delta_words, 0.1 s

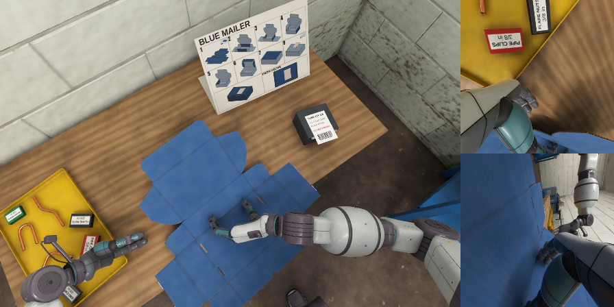R -3 955 120, -45 64 62, -83 -6 -55, 100, tips 21 -2 153, 29 118 155, 6 118 154. L -286 884 38, 89 17 43, 19 -98 0, 90, tips 21 -3 153, 30 -113 155, 6 -112 154. Base. Camera 978, 0 94 33, 100 0 0

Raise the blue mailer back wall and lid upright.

R left 7 away 7 open 1t499500500i500501500m500500500 L left 1 down 2 away 2 tipaway 0 close 19t500488500i500510500m500511500 B500500500
